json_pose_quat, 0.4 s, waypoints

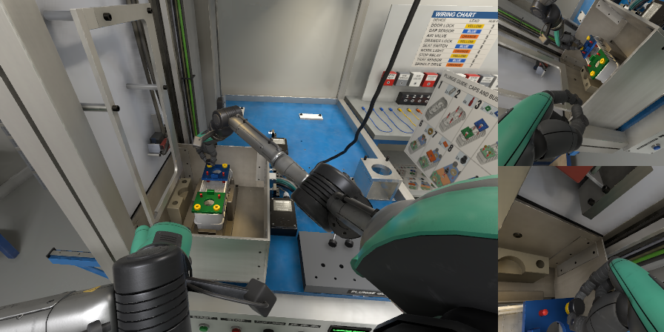R 677 -316 981, 5 -13 -99, 95 31 1, 8, tips 15 30 124, 15 62 125, 6 44 66, -10 41 58, -21 40 53. L 319 -62 1072, 26 25 -93, -83 55 -9, 0, tips 33 -78 95, 29 -110 121, 5 -40 64, -10 -37 59, -22 -38 54. Base. Head -36 36. Camera 83 -51 1437, 65 -47 -60, -58 -81 2
{"right": {"position": [0.677, -0.316, 0.981], "rotation": [0.059, 0.586, 0.807, -0.039], "gripper": 0.008, "thumb": [0.015, 0.030, 0.124], "index": [0.015, 0.062, 0.125], "middle": [0.006, 0.044, 0.066], "ring": [-0.010, 0.041, 0.058], "little": [-0.021, 0.040, 0.053]}, "left": {"position": [0.319, -0.062, 1.072], "rotation": [0.177, -0.473, 0.862, 0.045], "gripper": 0.000, "thumb": [0.033, -0.078, 0.095], "index": [0.029, -0.110, 0.121], "middle": [0.005, -0.040, 0.064], "ring": [-0.010, -0.037, 0.059], "little": [-0.022, -0.038, 0.054]}, "base": [0.000, 0.000, 0.000], "head": [-0.621, 0.620]}

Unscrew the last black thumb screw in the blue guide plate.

{"right": {"position": [0.676, -0.316, 0.980], "rotation": [0.120, 0.296, 0.947, -0.035], "gripper": 0.000, "thumb": [0.016, 0.045, 0.120], "index": [0.018, 0.045, 0.120], "middle": [0.006, 0.044, 0.063], "ring": [-0.010, 0.042, 0.056], "little": [-0.021, 0.041, 0.052]}, "left": {"position": [0.319, -0.063, 1.072], "rotation": [0.175, -0.472, 0.863, 0.046], "index": [0.029, -0.109, 0.121], "ring": [-0.009, -0.038, 0.060]}}
